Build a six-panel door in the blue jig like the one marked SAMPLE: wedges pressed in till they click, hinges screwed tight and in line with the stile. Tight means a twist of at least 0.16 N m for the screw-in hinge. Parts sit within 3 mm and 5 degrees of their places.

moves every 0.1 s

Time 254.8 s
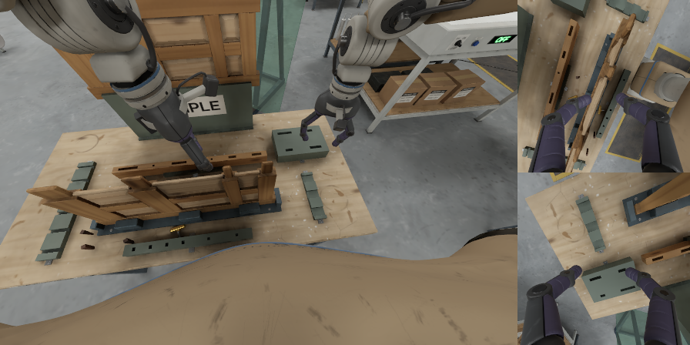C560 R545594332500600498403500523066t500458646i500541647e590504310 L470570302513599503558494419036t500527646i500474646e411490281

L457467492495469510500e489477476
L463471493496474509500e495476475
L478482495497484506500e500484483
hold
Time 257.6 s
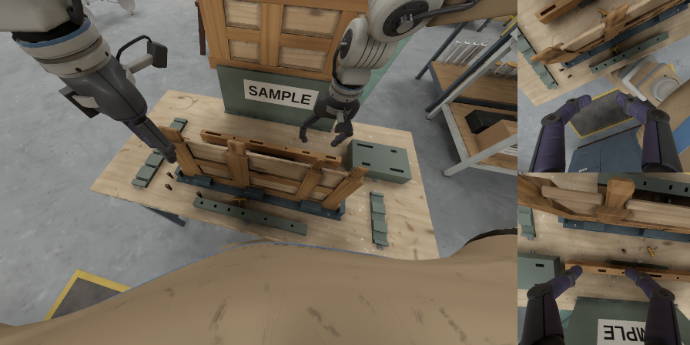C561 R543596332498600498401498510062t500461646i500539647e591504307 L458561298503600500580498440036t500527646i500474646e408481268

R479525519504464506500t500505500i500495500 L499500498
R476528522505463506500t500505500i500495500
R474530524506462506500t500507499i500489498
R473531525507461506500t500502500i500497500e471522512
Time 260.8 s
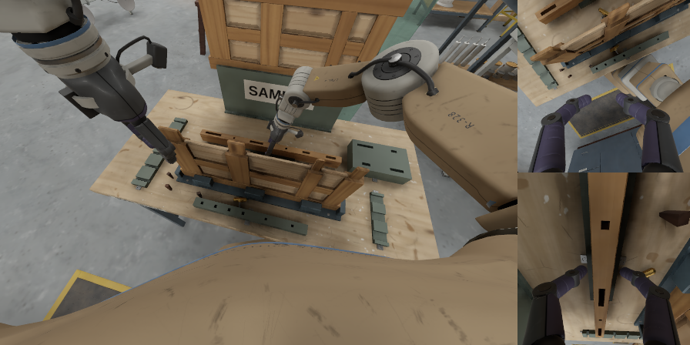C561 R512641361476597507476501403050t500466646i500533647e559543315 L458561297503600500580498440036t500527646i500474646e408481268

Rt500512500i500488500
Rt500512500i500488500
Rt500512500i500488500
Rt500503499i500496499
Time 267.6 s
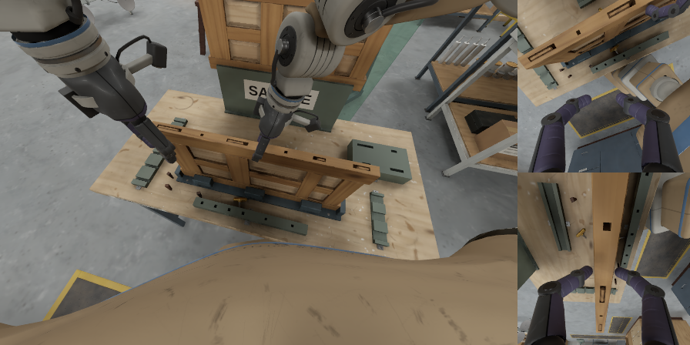C561 R502584317473596507477500403037t500473646i500526646e573505311 L458561297503600500580498441036t500527646i500474646e408481268

R508471496t500494500e508484492
R506478496i500502500
R503491497
R500499498
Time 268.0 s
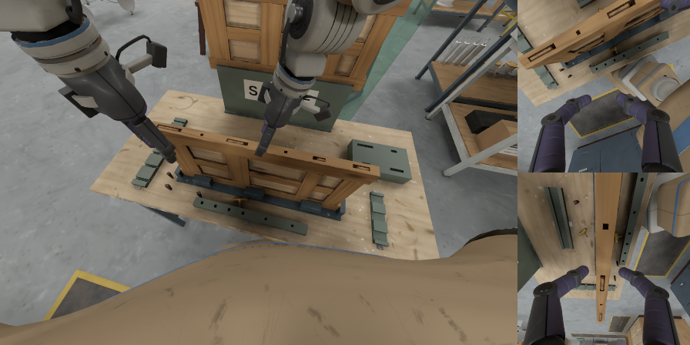C561 R504577317473596507477500403045t500469646i500530646e576500308 L458561298503600500580498440036t500527646i500474646e408481268

hold
R503499500500500499500
R521496508498500494500
R539492517497500489500
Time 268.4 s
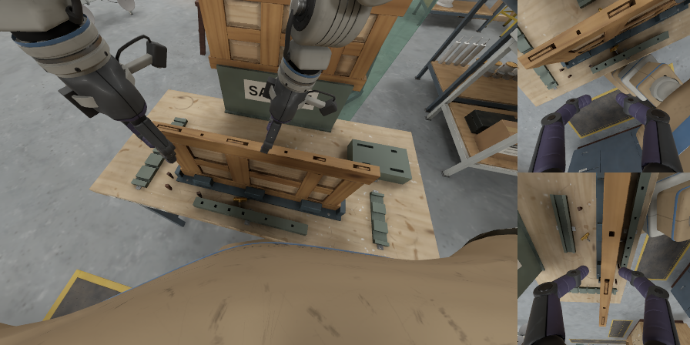C561 R509576320478598505477500403045t500469646i500530646e577499308 L458561297503600500580498441036t500527646i500474646e408481268

R546491520496500484500e498482490
R542492518496500483500e484477487
R526494511497500488500e482484491
hold
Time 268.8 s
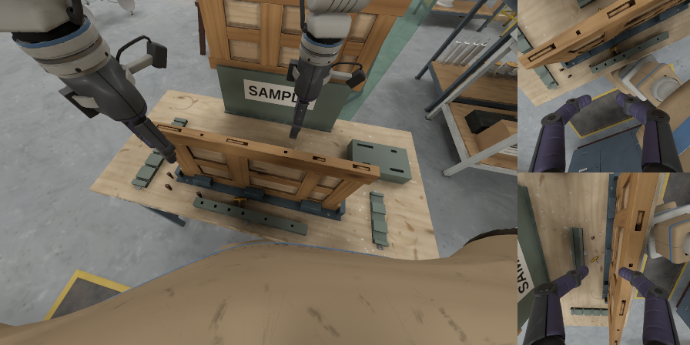C561 R523574326496600500477499403045t500469646i500530646e576491303 L458561297503600500580498441036t500527646i500474646e408481268

R502499499500500498500
hold
hold
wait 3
R499501497
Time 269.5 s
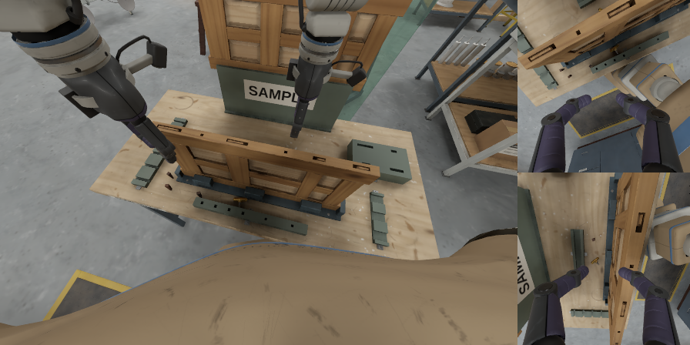C561 R523574327497600500477500403045t500469646i500530646e575491302 L458561297503600500580498441036t500527646i500474646e408481268

hold
hold
hold
B498503496
B491509485
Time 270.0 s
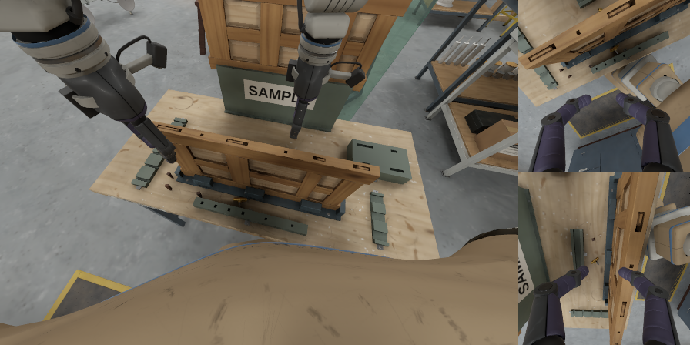C561 R523574326497600500477500403045t500469646i500530646e575491302 L458561297503600500580498441036t500527646i500474646e407481267

B481519469
B473528453
R499497489 B467535441
L500500493 B462540432
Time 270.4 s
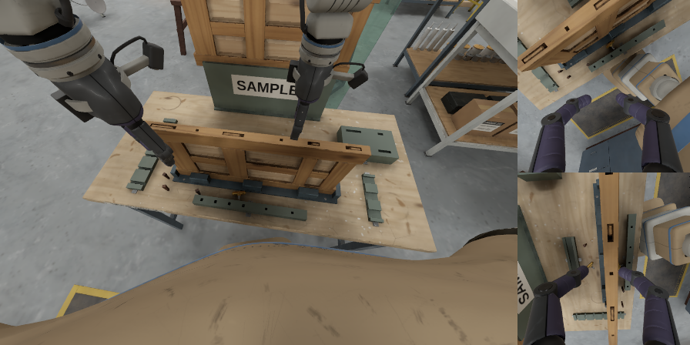C561 R523574324497600500477500403045t500469646i500530646e576490298 L457561295503600500580498441036t500527646i500474646e407481263

R500500492 B461541431
B462540433
R499502498 B466536440
L501502500 B473529451
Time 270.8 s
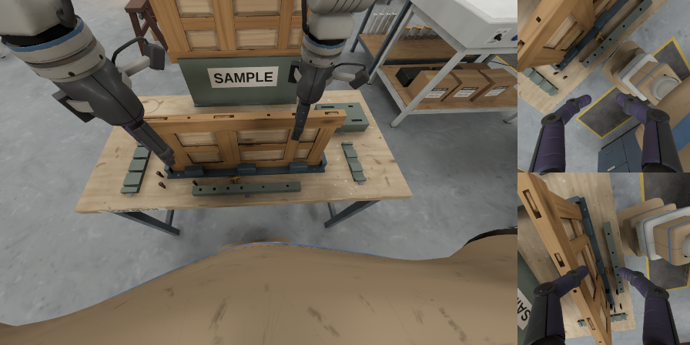C561 R524574324497600501477500403045t500469646i500530646e577490300 L458561295503600501580498440036t500527646i500474646e408481265

B481520466
B490511483
hold
hold
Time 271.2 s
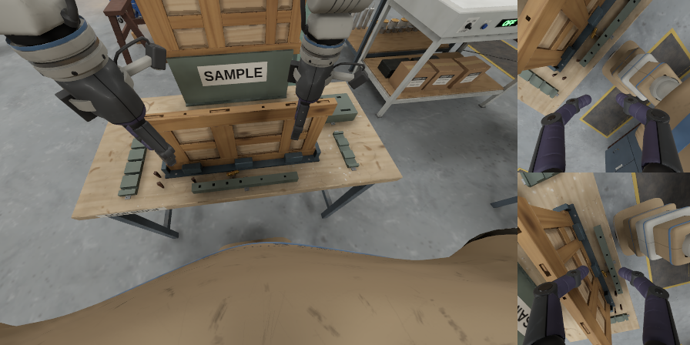C561 R524574324497600501477500403045t500469646i500530646e577490300 L458561296503600500580498441036t500527646i500474646e408481265

hold
hold
R501500495 L496523502502488502500t500497500i500503501
L493546511504475503500t500495499i500505499
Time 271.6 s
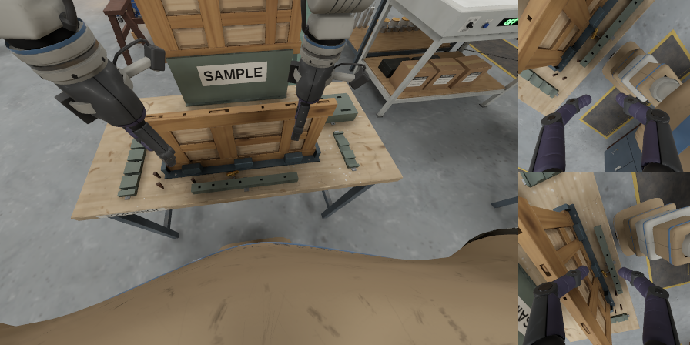C561 R524574324497600501477500403045t500469646i500530646e577490300 L457564296502600501584499445036t500526646i500474646e408482266

L492559516505468503500t500487496i500518495
L492560517506467503500t500495499i500506499
L492561516506467503500t500503501i500498501
L491560515507467502500i500492503
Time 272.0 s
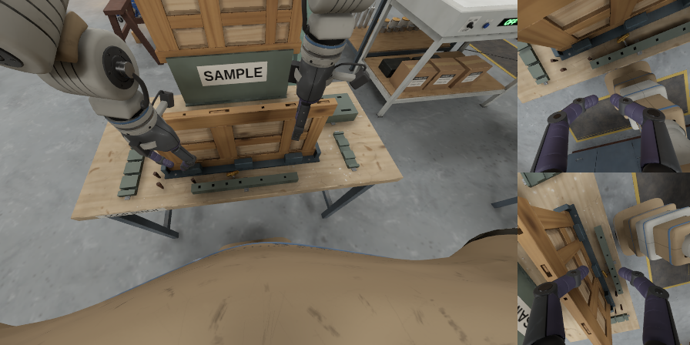C561 R524574324497600501477500403045t500469646i500530646e577490299 L453588304495600507599506488019t500519645i500483645e411495279

L488560516509467501500e510544527
L486561518510466501500t500501500
L485558519510467501500
L484557518510468500500
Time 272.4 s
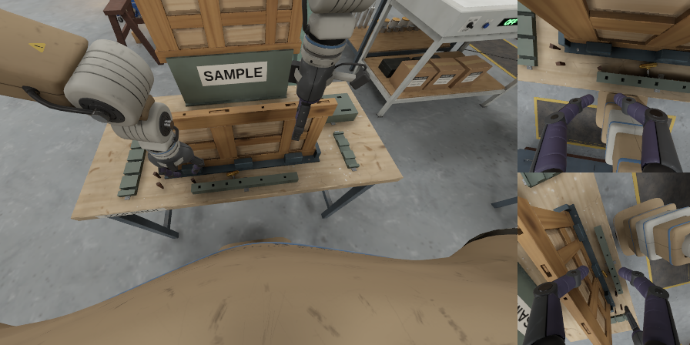C561 R524574324497600501477500403045t500469646i500530646e577490299 L448612312488598514594506534029t500523646i500477647e414512288

L485554516510471499500
L488544512508477499500
L493527506505486500500
hold
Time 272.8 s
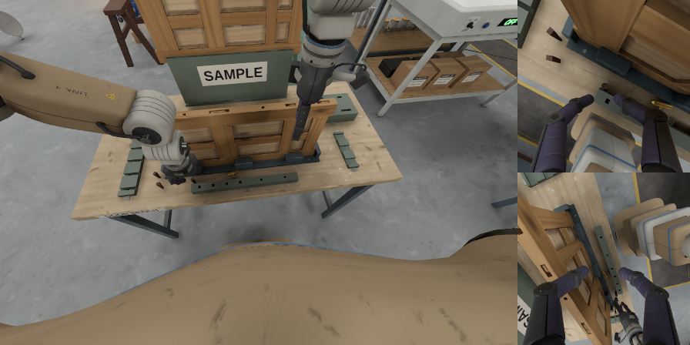C561 R524574324497600501477500403045t500469646i500530646e577490299 L443630318483597519577501563029t500523646i500477647e416527291

L500502498
R500501496 L500501497501500500500
hold
L500500497
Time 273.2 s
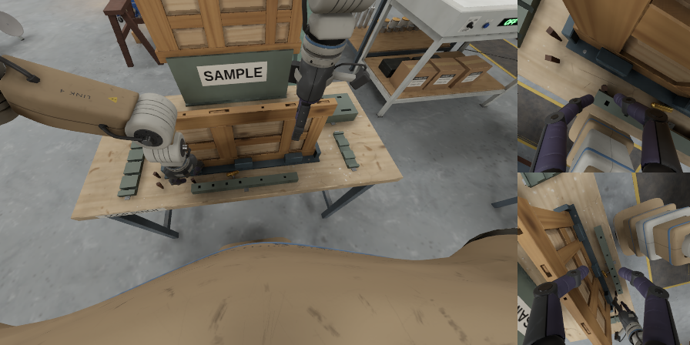C561 R524574324497600501477500403045t500469646i500530646e577490299 L443630319483597520577500564029t500523646i500477647e415527291

L500501497
L499509499
L498517501500499501500
L498520502
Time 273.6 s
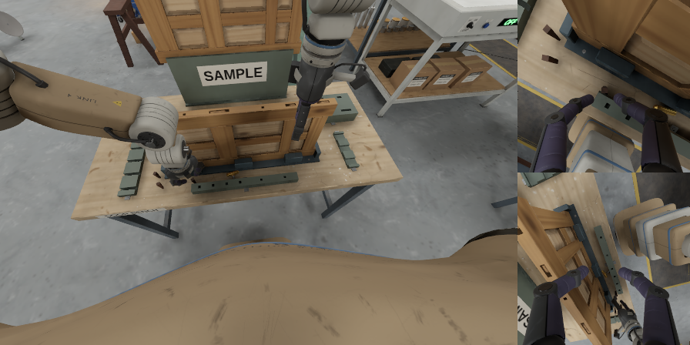C561 R524574324497600501477500403045t500469646i500530646e577490299 L442634319483596520577501564029t500523646i500477647e416530292

L498517502500500501500
L497515501e501521500
L497513500t500496500i500505500e501520500
L498509498e502515500
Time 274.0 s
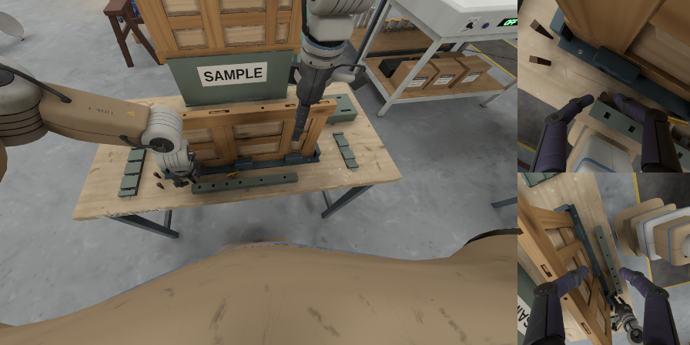C561 R524574324497600501477500403045t500469646i500530646e577490299 L441640321482596519577501564028t500523646i500478647e416536292

Lt500496500i500505500e502510500
Lt500496500i500505500
Lt500496500i500505500
Lt500496500i500505500
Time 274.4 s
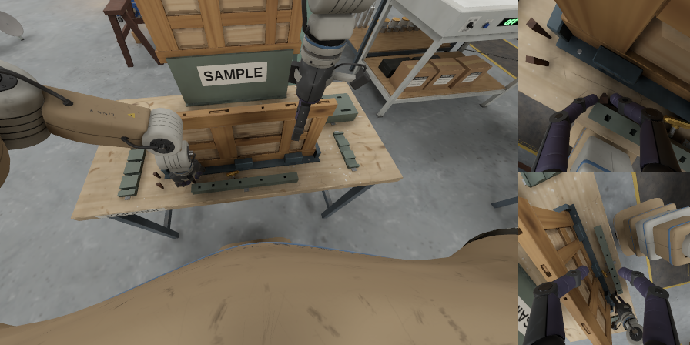C561 R524574324497600501477500403045t500469646i500530646e577490299 L441641321482596520577501564016t500517646i500484647e415537292

Lt500496500i500505500
Lt500496500i500505500
Lt500496500i500506500
Lt500496499i500508497
Lt500486493i500522488
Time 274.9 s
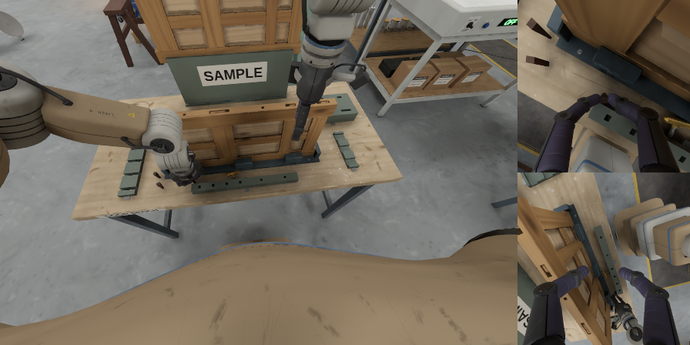C561 R524574324497600501477500403045t500469646i500530646e577490299 L441641321482596520577501564008t500513646i500489648e415537292

Lt500477487i500534478
L500498497t500474485i500536475
L500485497t500474485i500537475
L501470497t500475486
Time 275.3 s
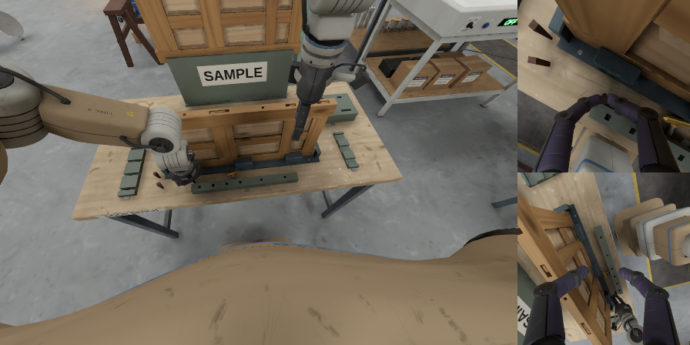C561 R524574324497600501477500403045t500469646i500530646e577490299 L441639321482596520577501564005t500512645i500490646e415536292

L501455497
L501446497
L501441497
L501439497499500500500e501455491
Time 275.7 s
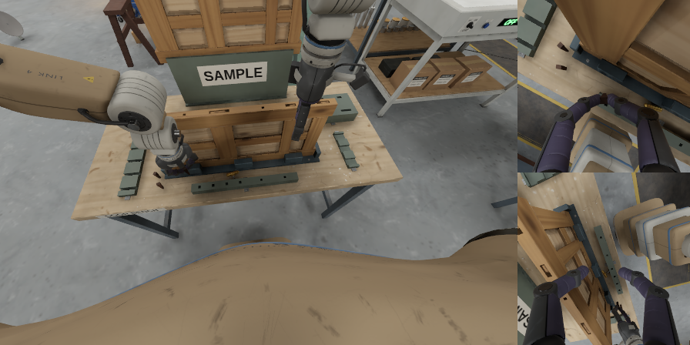C561 R524574324497600501477500403045t500469646i500530646e577490299 L441618321482596521577500564005t500512645i500490646e412521290

L501437498499502500500e503451487
L501437500499505500500e504452483
L499437505498511500500e501457480
L497440511498517499500e498466480
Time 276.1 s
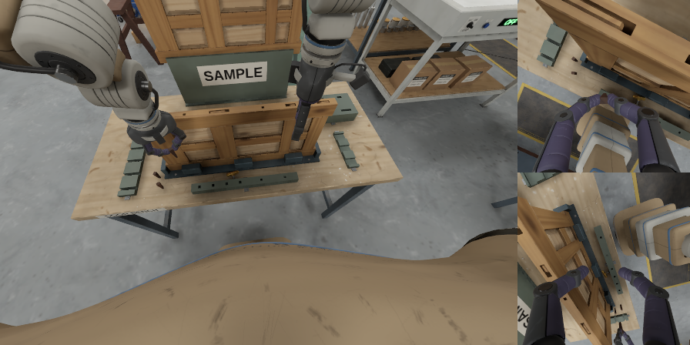C561 R524574324497600500477500403045t500469646i500530646e577490299 L441592322484596521582501558005t500511645i500490646e410499281

L494444519499523499500
L491451526500526500500
L490464529500523500500
L490477527500518500500
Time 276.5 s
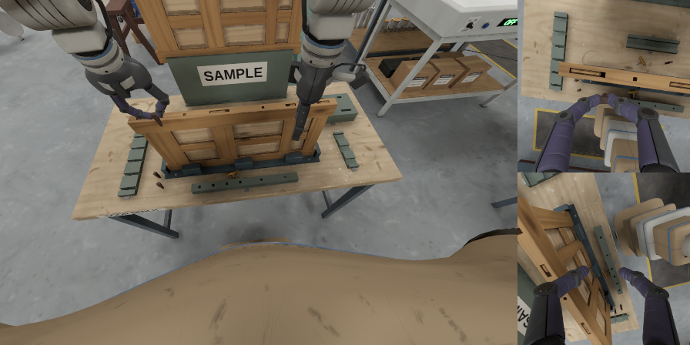C561 R524574324497600501477500403045t500469646i500530646e577490299 L437572333493597524596500528005t500511645i500490646e407489273

L493493520500513500500
L495505512501509500500
L497508504
hold
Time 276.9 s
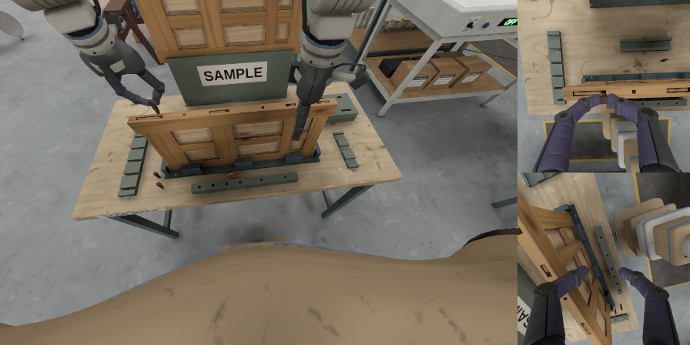C561 R524574324497600501477500403045t500469646i500530646e577490299 L435571340496597526599500514005t500511645i500490646e407490273

hold
L502501496
hold
hold
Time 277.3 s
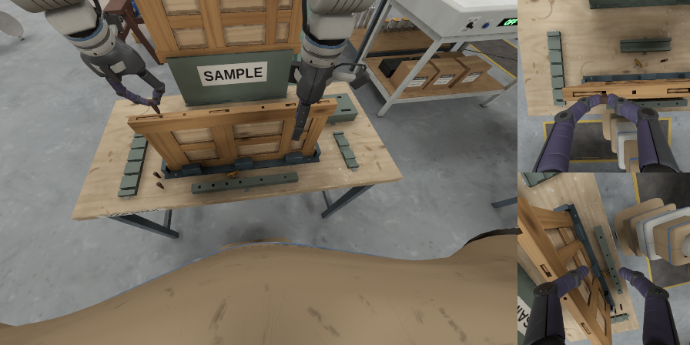C561 R524574324497600501477500403045t500469646i500530646e577490299 L435571340496597526599500514005t500511645i500490646e407490273

L501502496
L503503496
hold
hold
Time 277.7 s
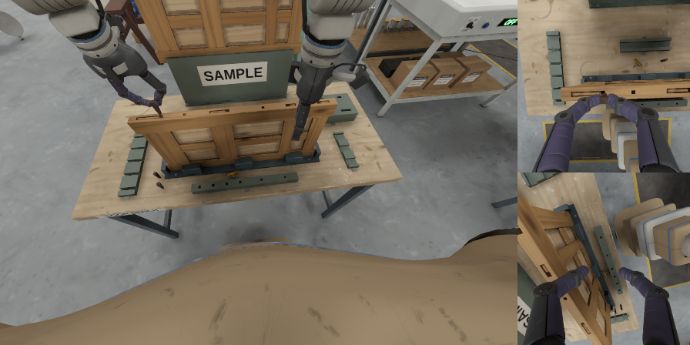C561 R524574324497600501477500403045t500469646i500530646e577490299 L435572340496597526599500514005t500511645i500490646e407491274

hold
L499504497500500502500
L499507497501499504500
L499506497
hold
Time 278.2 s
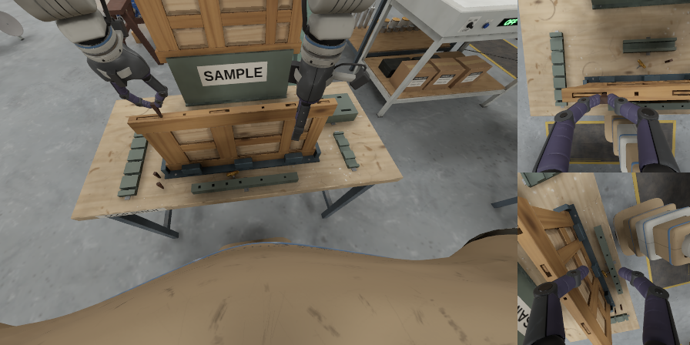C561 R524574324497600501477500403045t500469646i500530646e577490299 L435574341493596527599503515005t500511645i500490646e408491274

hold
hold
hold
L501505497
L502510497
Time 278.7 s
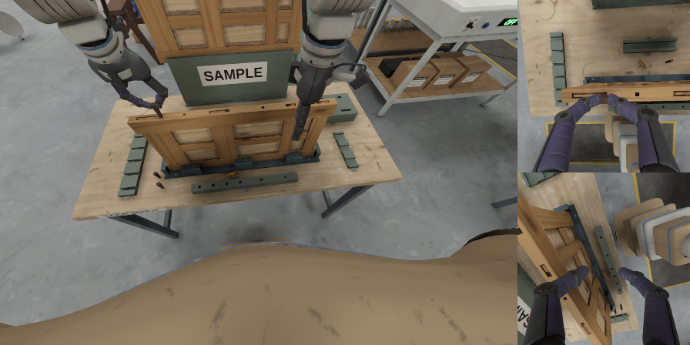C561 R524574324497600501477500403045t500469646i500530646e577490299 L435575341493596527599503515005t500511645i500490646e408491275

L501515497
L501517497
L501514496
L501508496
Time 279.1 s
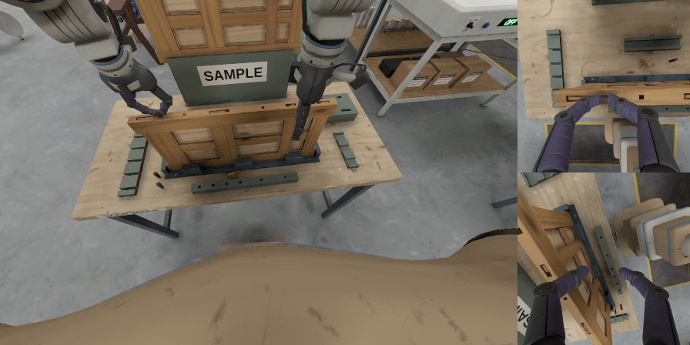C561 R524574324497600501477500403045t500469646i500530646e577490299 L435580341493596527599504515005t500511645i500490646e408494277

L501505496
L501504497
L501504497
hold
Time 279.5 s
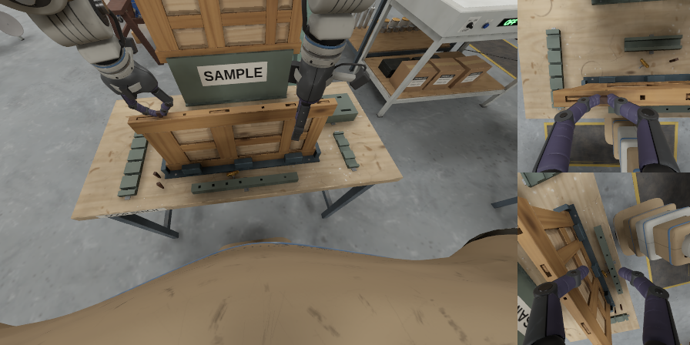C561 R524574324497600501477500403045t500469646i500530646e577490299 L435581341493596527599503515004t500511645i500490646e408495277

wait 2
L501502496t500481490i500529483
L501501496t500493498i500511496
L501500497t500501500i500499500
L501500497t500503500i500497500
L501498496t500505500i500496500
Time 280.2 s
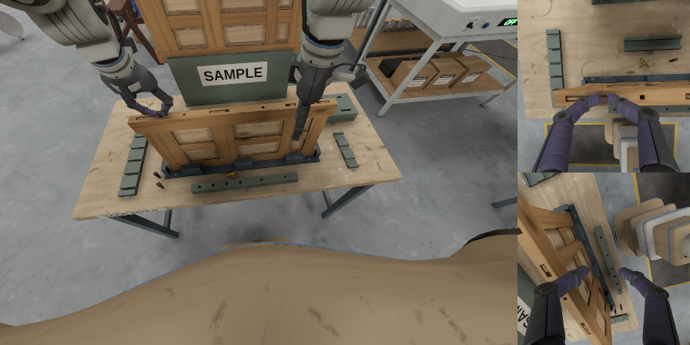C561 R524574324497600501477500403045t500469646i500530646e577490299 L435580341493596527599503515009t500513645i500487647e408494277

L502493494t500511500i500489499
L502481491t500509501
L503472488t500505501i500493500
L503479490
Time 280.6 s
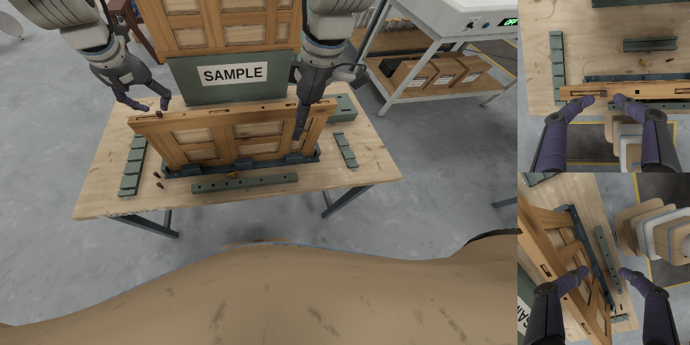C561 R524574324497600501477500403045t500469646i500530646e577490299 L435573339493596527599503515028t500523646i500478646e407491274

Li500500501
L501500497
hold
R500501496
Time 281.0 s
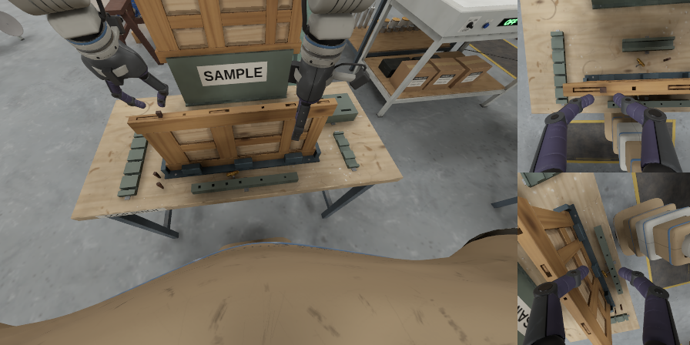C561 R524574324497600501477500403045t500469646i500530646e577490299 L436571338493596527599503515028t500523646i500478647e408489273

hold
L500501496
L500501496
L500501496
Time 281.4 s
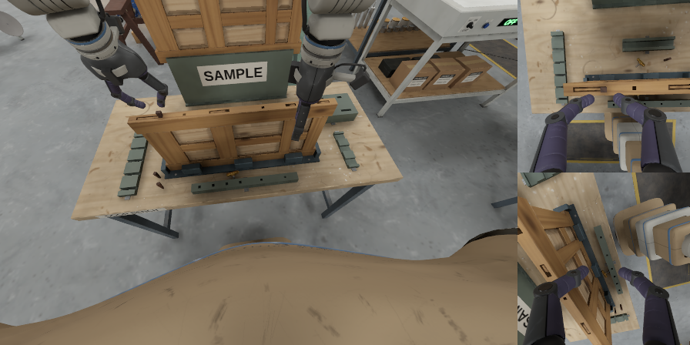C561 R524574324497600501477500403045t500469646i500530646e577490299 L435571338493596527599503515028t500523646i500478647e408489273

hold
hold
L492501496502487495500
L484501496504474490500
L478501496505466488500
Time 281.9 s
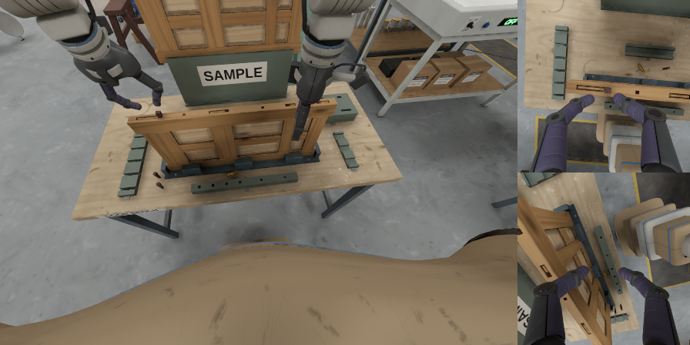C561 R524574324497600501477500403045t500469646i500530646e577490299 L432571338494596529595496532028t500523646i500478647e403491272

L478501495504465487500
L478502495504464487500
L478502495504464486500
L478504493504465486500
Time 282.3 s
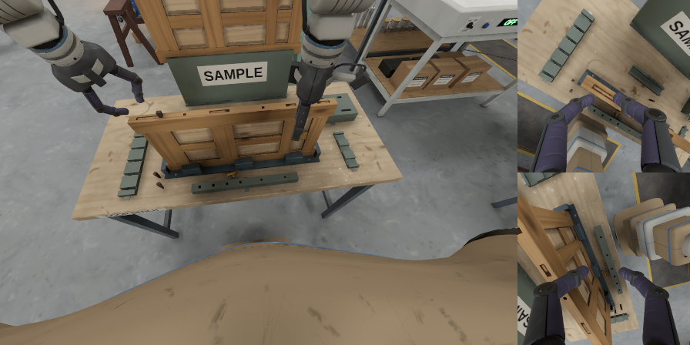C561 R524574324497600501477500403045t500469646i500530646e577490299 L423571337497594533565477573028t500523646i500478647e393495268

L476508489504464485500
L474516482504465485500
L473525475504465485500
L474535469503466485500
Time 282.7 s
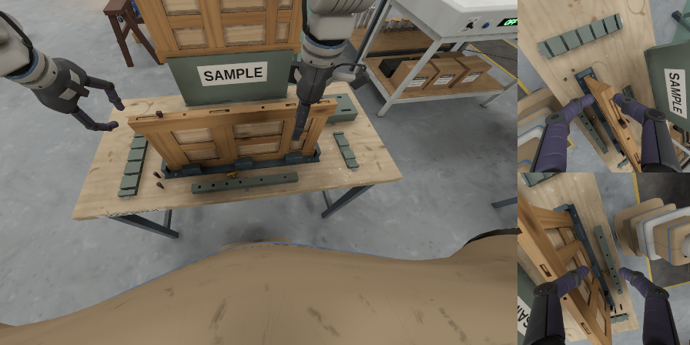C561 R524574324497600501477500403045t500469646i500530646e577490299 L412577332499593538516463592028t500523646i500478647e379504260

L477541467502467485500
L482545472502467484500
L489545480503466483500e488529494
L495545489502466483500e494527502
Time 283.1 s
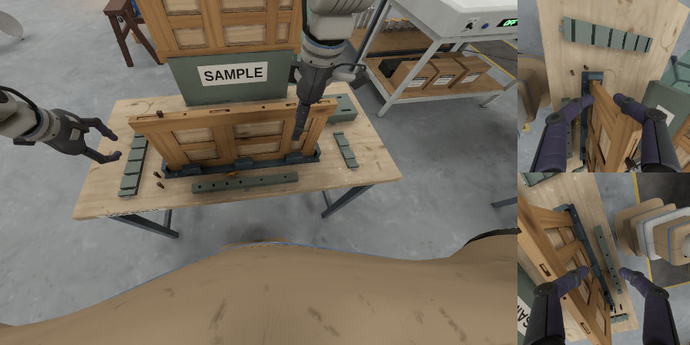C561 R524574324497600501477500403045t500469646i500530646e577490299 L404595322501591541464462585028t500523646i500478647e369517250

L499545494502466482500e498528508
L501544497502466481500e500528510
L501543497502466481500
L501544497502467481500
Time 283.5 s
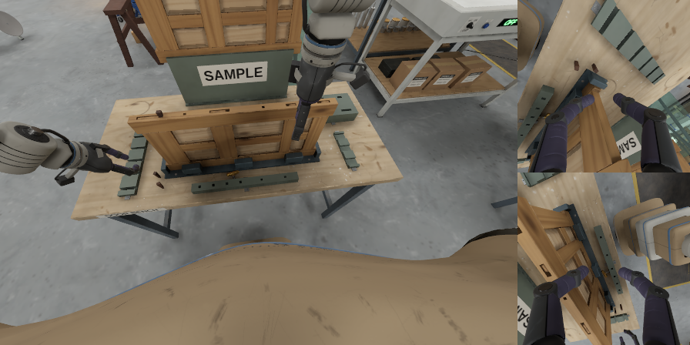C561 R524574324497600501477500403045t500469646i500530646e577490299 L403613321504589545420476555028t500522646i500478647e366528248

L501544498502467481500
L502539498502471483500
L502532498502476485500
L502519498501486491500
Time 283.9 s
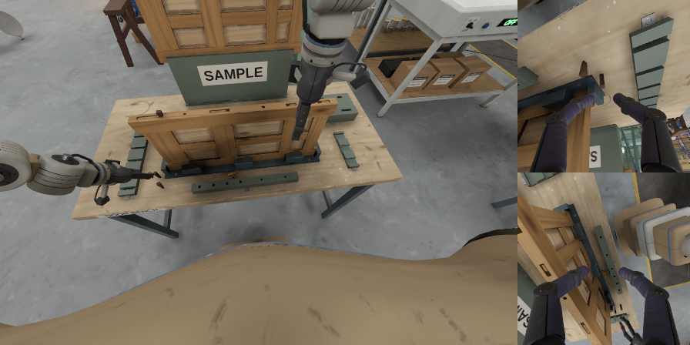C561 R524573324497600501477500403045t500469646i500530646e577490299 L403630320505587549401497516028t500522646i500478647e366538248

L501507498
L502501499501500499500
hold
hold
